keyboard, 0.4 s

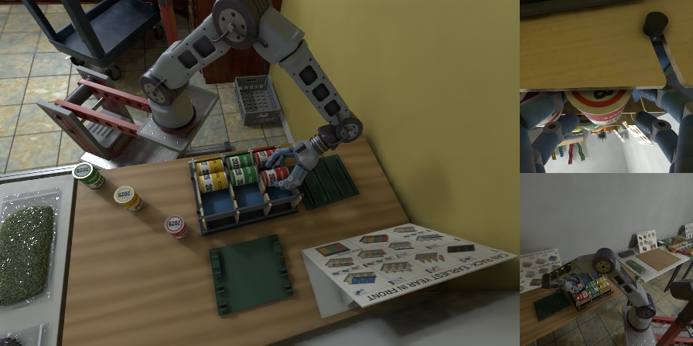R 136 659 339, -66 68 -32, 28 -17 -94, 61, tips 18 -39 147, 18 38 147, -18 38 146, -18 -38 146. Base. Camera 1561, 11 88 46, 99 -12 0

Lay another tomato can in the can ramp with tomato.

> a44 r37 s5 i3 q1 l10 z5 thumb 0 -1 0 index 0 1 0
